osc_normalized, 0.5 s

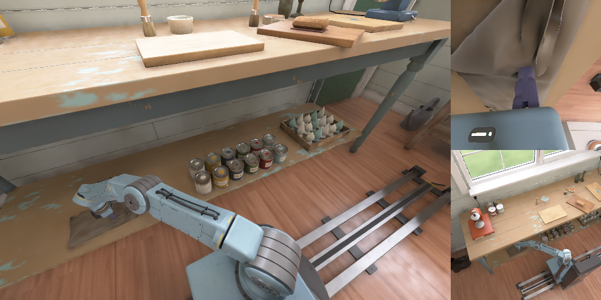R 567 485 219, 0 -1 -100, -94 -34 1, 0. Base. Camera 14 149 1015, 64 -31 -70, -43 -90 0

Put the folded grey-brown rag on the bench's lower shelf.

[0.000, 0.001, -0.036, 0.000, 0.000, 0.000, 0.99, 0.000, 0.000, 0.000]
